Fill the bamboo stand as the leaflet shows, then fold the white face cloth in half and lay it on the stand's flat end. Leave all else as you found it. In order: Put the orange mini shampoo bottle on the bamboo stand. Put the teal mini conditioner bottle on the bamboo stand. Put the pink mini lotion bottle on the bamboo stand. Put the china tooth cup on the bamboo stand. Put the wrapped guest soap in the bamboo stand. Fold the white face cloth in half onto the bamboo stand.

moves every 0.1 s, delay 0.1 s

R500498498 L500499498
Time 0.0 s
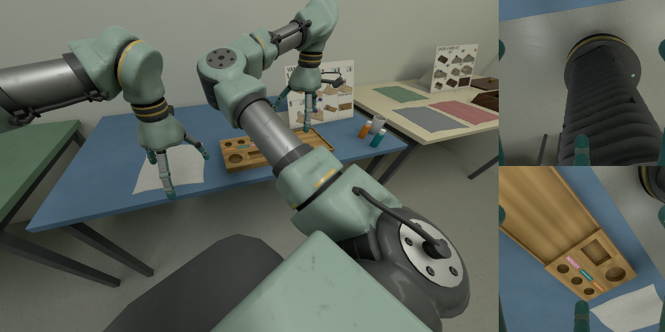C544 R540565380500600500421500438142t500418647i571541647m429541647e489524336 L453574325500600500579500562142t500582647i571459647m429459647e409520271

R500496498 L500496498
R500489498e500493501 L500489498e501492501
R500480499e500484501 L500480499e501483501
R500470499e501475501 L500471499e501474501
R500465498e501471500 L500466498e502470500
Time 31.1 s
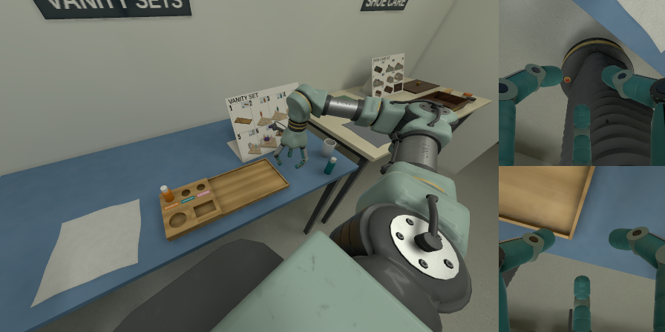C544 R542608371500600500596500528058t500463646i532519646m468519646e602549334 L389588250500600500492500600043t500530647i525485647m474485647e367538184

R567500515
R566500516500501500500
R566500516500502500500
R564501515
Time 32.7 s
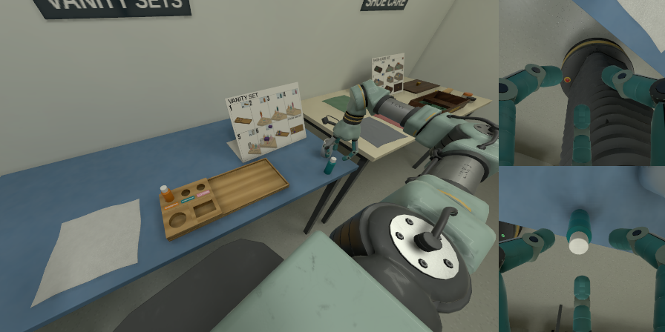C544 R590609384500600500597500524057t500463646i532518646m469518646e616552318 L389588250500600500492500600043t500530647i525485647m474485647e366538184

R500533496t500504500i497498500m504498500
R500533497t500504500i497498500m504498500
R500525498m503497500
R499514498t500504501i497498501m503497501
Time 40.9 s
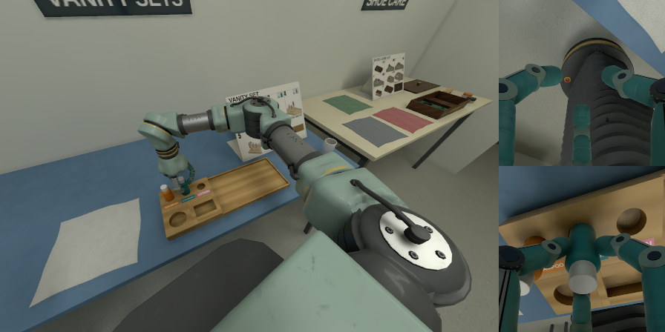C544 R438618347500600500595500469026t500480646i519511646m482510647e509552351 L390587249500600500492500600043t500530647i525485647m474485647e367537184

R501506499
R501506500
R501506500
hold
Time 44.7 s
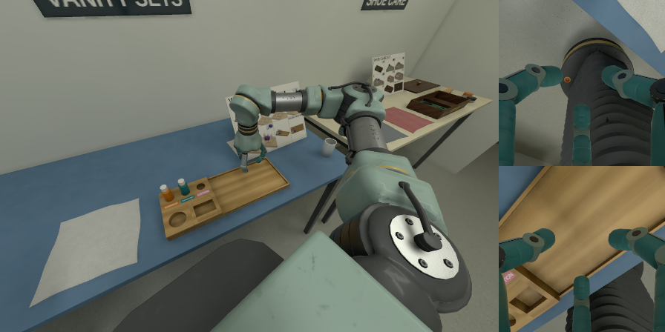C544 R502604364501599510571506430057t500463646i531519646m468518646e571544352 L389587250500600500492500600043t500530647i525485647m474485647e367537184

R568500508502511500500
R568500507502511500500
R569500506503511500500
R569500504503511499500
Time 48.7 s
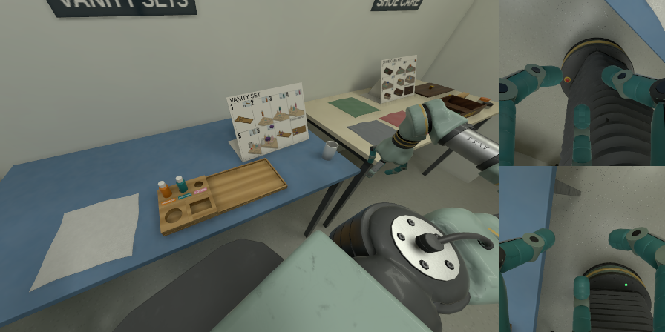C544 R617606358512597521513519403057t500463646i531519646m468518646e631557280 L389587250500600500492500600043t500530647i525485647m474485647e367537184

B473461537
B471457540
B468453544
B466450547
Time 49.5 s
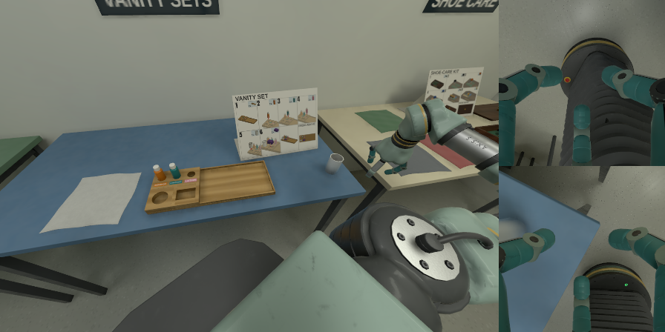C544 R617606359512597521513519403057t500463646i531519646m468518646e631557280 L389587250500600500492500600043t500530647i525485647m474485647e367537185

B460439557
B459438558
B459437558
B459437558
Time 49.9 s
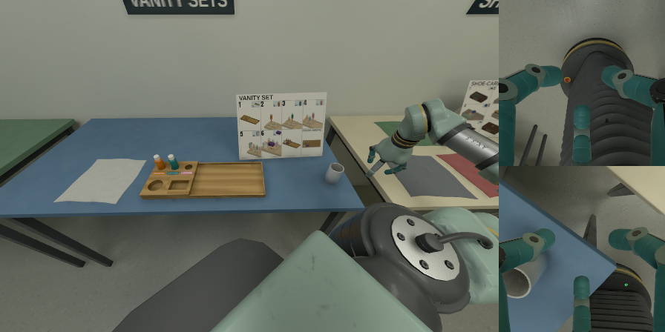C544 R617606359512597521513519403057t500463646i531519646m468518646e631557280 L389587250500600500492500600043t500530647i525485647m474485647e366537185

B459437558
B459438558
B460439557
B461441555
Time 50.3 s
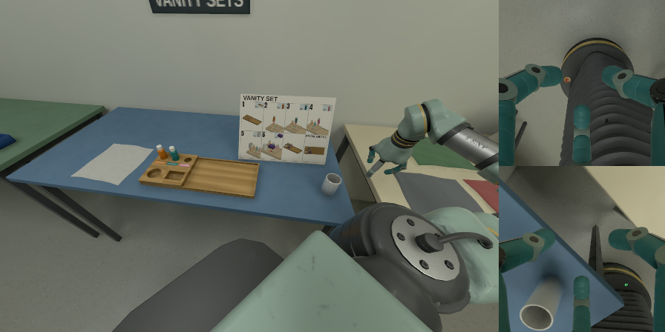C544 R617606359512597521513519403057t500463646i531519646m468518646e631557280 L389587250500600500492500600043t500530647i525485647m474485647e366537185

B462443553
B463445551
B465448548
B467451545
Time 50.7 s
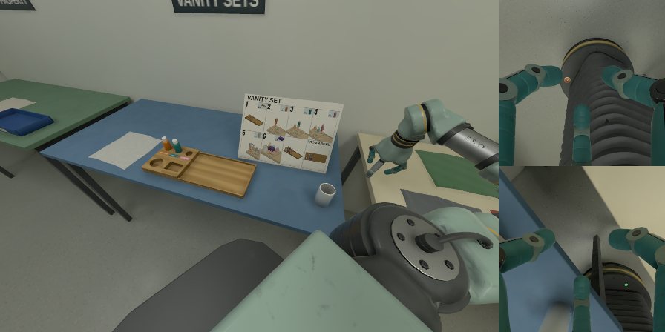C544 R617606359512597521513519403057t500463646i531519646m468518646e631557280 L389587250500600500492500600043t500530647i525485647m474485647e366537185

B470455542
R499498499 B472459539
B474463536
B477467532
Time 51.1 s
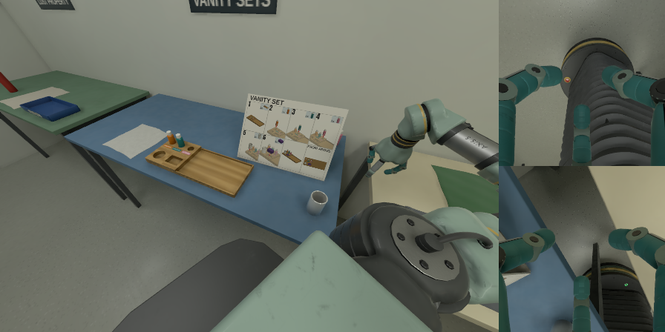C544 R616606359512597521513519403057t500463646i531519646m468518646e630557280 L389587250499600500492500600043t500530647i525485647m474485647e365537185

B480471527
B483476522
B487481518
B490486514
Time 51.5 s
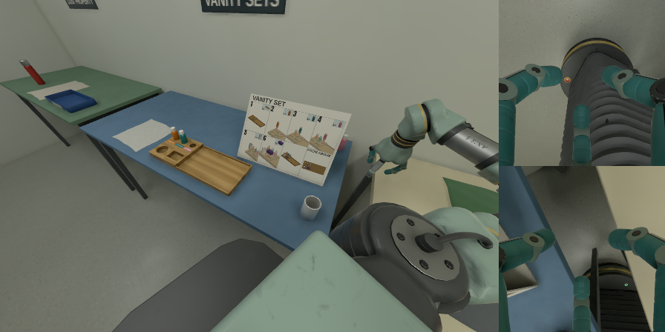C544 R616606359512597521513519403057t500463646i531519646m468518646e630557280 L389587250499600500492500600043t500530647i525485647m474485647e366537184

B493491509
hold
B499499501
B500499501
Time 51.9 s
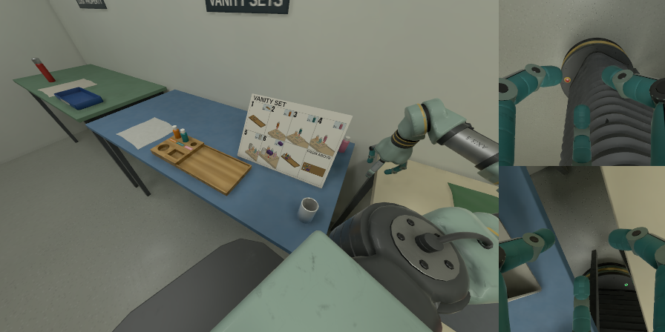C544 R616606359512597521513519403057t500463646i531519646m468518646e630557280 L388587250499600500492500600043t500530647i525485647m474485647e365537184

B499498502
B498497502
B498497503
B497496504
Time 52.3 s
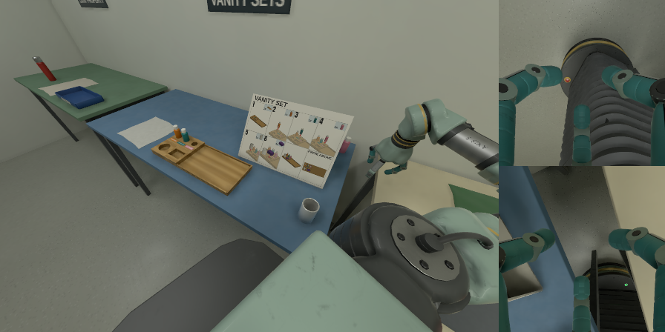C544 R617606359512597521513519403057t500463646i531519646m468518646e632557280 L389587250500600500492500600043t500530647i525485647m474485647e367537184

B496495504
B496495505
B496495506
B496494506
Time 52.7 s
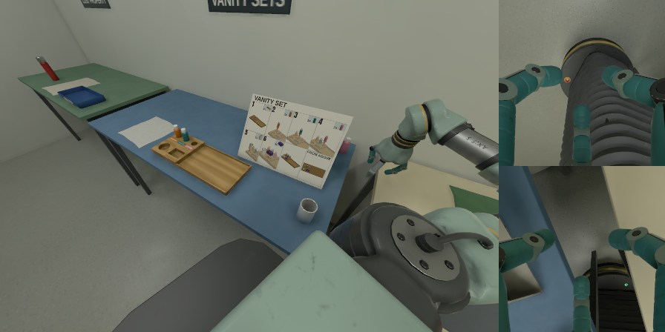C544 R617606359512597521513519403057t500463646i531519646m468518646e631557280 L389587250500600500492500600043t500530647i525485647m474485647e366537184

B495493506
B494492507
B494492508
B494492508
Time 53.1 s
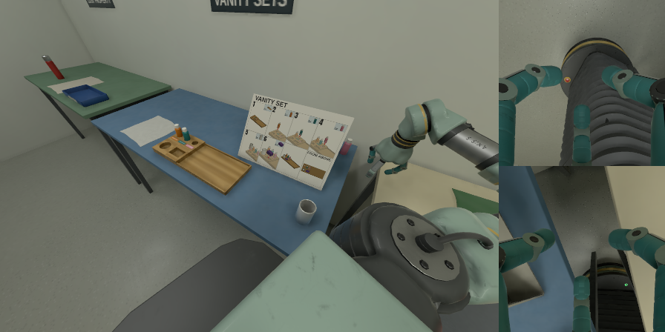C544 R617606359512597521513519403057t500463646i531519646m468518646e631557280 L389587250500600500492500600043t500530647i525485647m474485647e367537184

B494491508
B494491508
B494491509
B494491509
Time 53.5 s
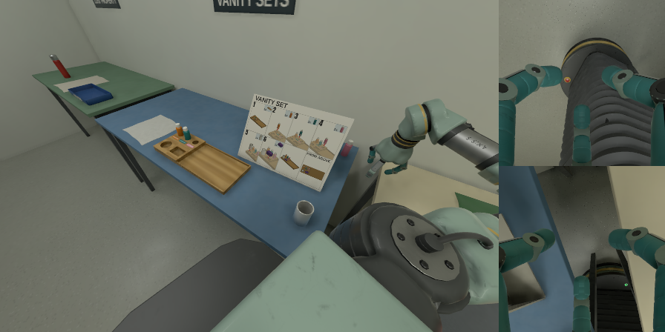C544 R617606359512597521513519403057t500463646i531519646m468518646e631557280 L389587250500600500492500600043t500530647i525485647m474485647e366537185

B493491508
B493491508
B494491508
B494492508
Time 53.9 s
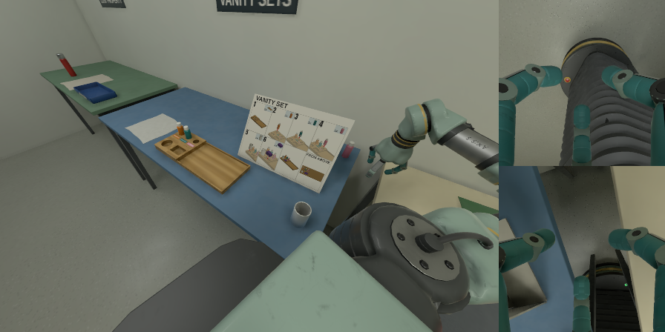C544 R617606359512597521513519403057t500463646i531519646m468518646e631557280 L389587250500600500492500600043t500530647i525485647m474485647e366537184

B494492508
B494492508
B495492508
B495493507
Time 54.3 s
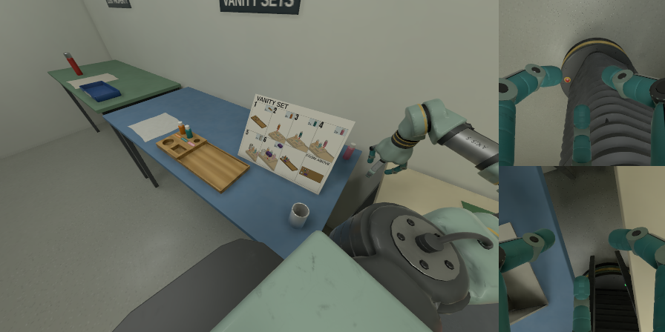C544 R617606359512597521513519403057t500463646i531519646m468518646e631557280 L389587250500600500492500600043t500530647i525485647m474485647e366537185

B495494506
B495494505
B496494505
B497495505
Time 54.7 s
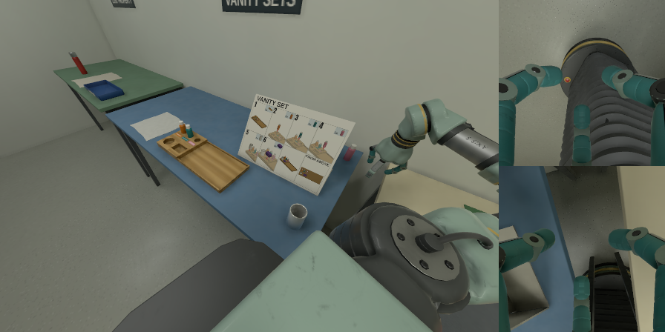C544 R617606359512597521513519403057t500463646i531519646m468518646e631557280 L389587250500600500492500600043t500530647i525485647m474485647e366537184

B497496504
B497497503
B498497503
hold
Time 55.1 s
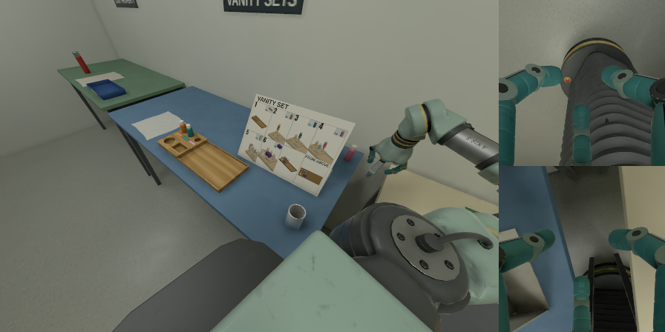C544 R617606359512597521513519403057t500463646i531519646m468518646e631557280 L389587250500600500492500600043t500530647i525485647m474485647e366537184

hold
hold
hold
hold
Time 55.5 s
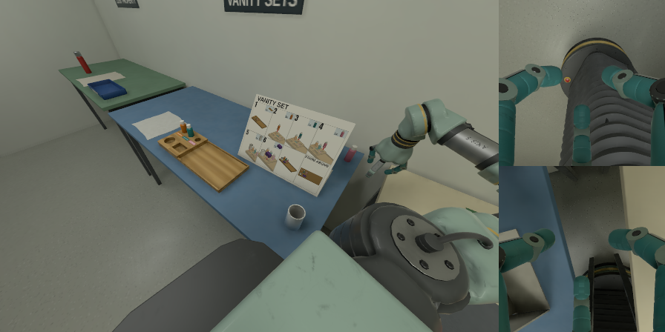C544 R617606359512597521513519403057t500463646i531519646m468518646e631557280 L389587250500600500492500600043t500530647i525485647m474485647e366537184

hold
hold
hold
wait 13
R501498504501501501500
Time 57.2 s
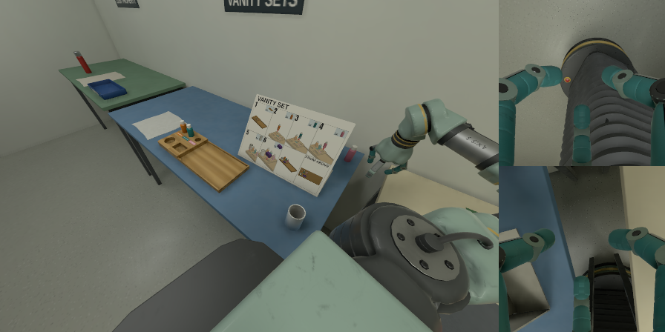C544 R617606359512597521513519403057t500463646i531519646m468518646e631557280 L389587250500600500492500600043t500530647i525485647m474485647e366537184

R501498512501503501500
R503498526503505502500
R504498538504508504500
R506498550505510505500
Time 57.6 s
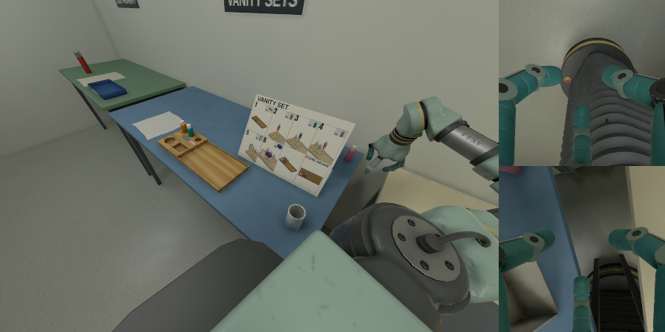C544 R617606364511597522509521403057t500463646i531519646m468518646e631557283 L389587250500600500492500600043t500530647i525485647m474485647e366537185

R506498558506512506500e487504546
R506497562506513506500e484502549
R506496562507513506500e481502551
R506496558506513505500
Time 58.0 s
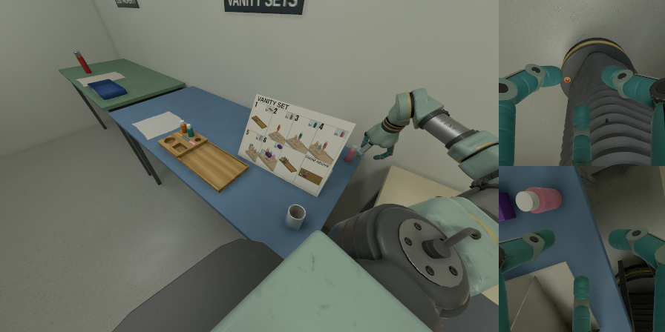C544 R619606383507596526494527404057t500463646i531519646m468518646e627558297 L389587250500600500492500600043t500530647i525485647m474485647e366537184

R506496552506512504500
R505497540505509503500
R504497527504506502500
R502497514
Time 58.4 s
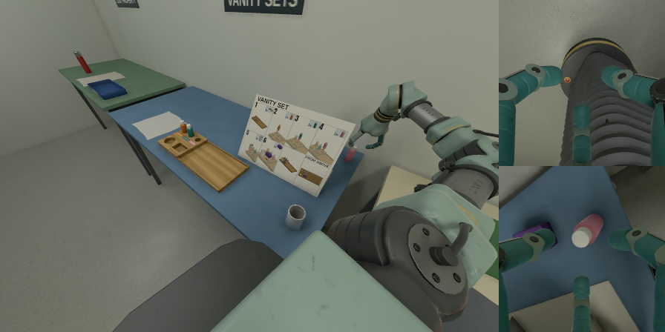C544 R621606400506595530481531407057t500463646i531519646m468518646e620557311 L389587250500600500492500600043t500530647i525485647m474485647e366537184

hold
hold
hold
R499503498t500504500i497498500m503499500
R499509497m504498500
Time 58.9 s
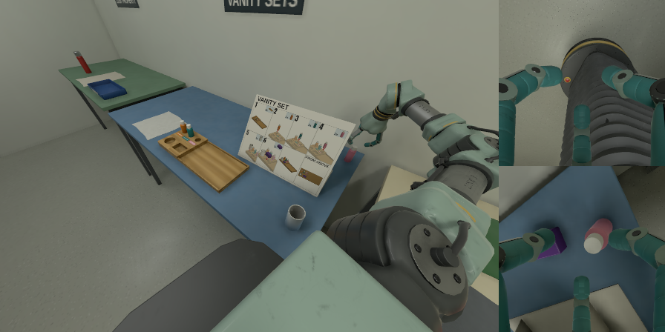C544 R621605403506595532479532408057t500463646i531519646m468518646e618556314 L389587250500600500492500600043t500530647i525485647m474485647e366537184

R499520497t500504500
R499528496501501500500t500504500i497498500m504498500
R499534496t500504500i497498500m504498500
R499534497t500504500e500509498
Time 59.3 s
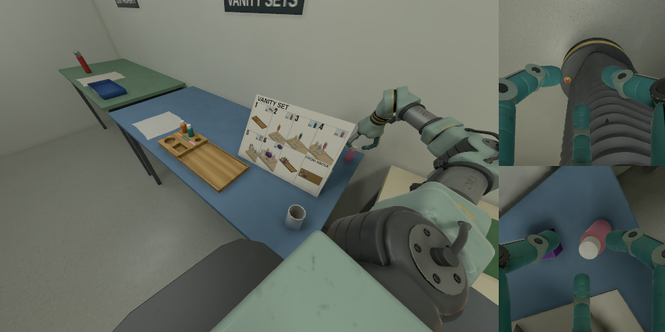C544 R621611403506595532479532408049t500468646i528517646m472516646e619557313 L389587250500600500492500600043t500530647i525485647m474485647e366537184

R500527498t500504500i497498500m504498500
R500519499t500504500i497498500m503498500
R500510498t500504500m503498500
Rt500504500i497498500m503498500
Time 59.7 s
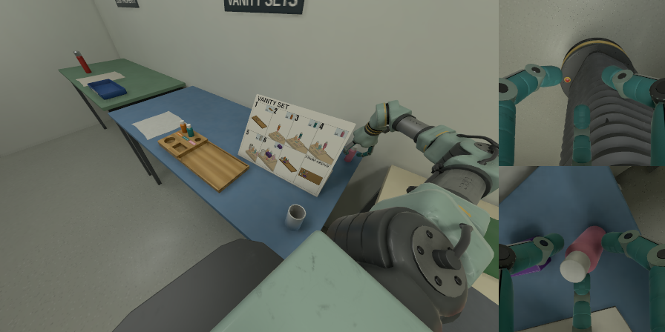C544 R621621402506594532478533408040t500473646i525515646m476514646e619559313 L389587250500600500492500600043t500530647i525485647m474485647e366537184

Rt500504500i497498500m503498500
R500498499t500504500m503498500
Rt500504500i497498500m504498500
Rt500504500i497498500
